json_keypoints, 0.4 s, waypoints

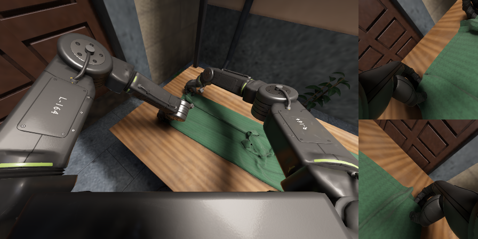R 670 -67 835, 3 3 -100, 60 80 4, 21, tips 13 25 103, 17 57 105, 4 59 105, -10 56 102, -23 58 92. L 486 60 835, 2 2 -100, -72 -69 -3, 20, tips 13 -25 104, 17 -56 105, 3 -59 105, -10 -56 102, -23 -57 92. Base. Head 0 56. Camera 124 0 1363, 56 0 -83, 0 -100 0
{"right": {"points": [666.3, -70.6, 955.3, 657.4, -83.7, 834.6, 681.8, -50.9, 836.2], "thumb": [12.8, 24.5, 103.5], "index": [17.4, 56.7, 105.3], "middle": [3.6, 59.3, 105.3], "ring": [-10.3, 55.9, 102.1], "little": [-23.4, 57.6, 91.7]}, "left": {"points": [482.8, 57.5, 955.4, 471.3, 46.3, 834.8, 500.2, 74.0, 836.2], "thumb": [13.0, -25.0, 103.7], "index": [17.5, -56.1, 105.1], "middle": [3.3, -59.0, 104.9], "ring": [-10.4, -55.7, 102.4], "little": [-23.0, -57.2, 92.1]}, "base": [0.0, 0.0, 0.000], "head": [-0.001, 0.978]}

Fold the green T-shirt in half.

{"right": {"points": [666.0, -71.7, 952.3, 663.1, -76.6, 832.0, 675.0, -60.5, 832.8], "thumb": [14.9, 44.2, 97.3], "index": [17.4, 45.7, 102.0], "middle": [3.6, 53.0, 103.8], "ring": [-10.3, 51.8, 102.1], "little": [-23.4, 54.6, 91.7]}, "left": {"points": [482.4, 56.3, 952.9, 471.9, 46.7, 832.4, 497.5, 71.2, 833.5], "thumb": [12.8, -30.1, 103.0], "index": [17.4, -54.7, 105.1], "middle": [3.3, -56.5, 105.0], "ring": [-10.4, -52.1, 102.4], "little": [-22.9, -53.7, 92.1]}, "base": [-0.1, 0.0, 0.000]}
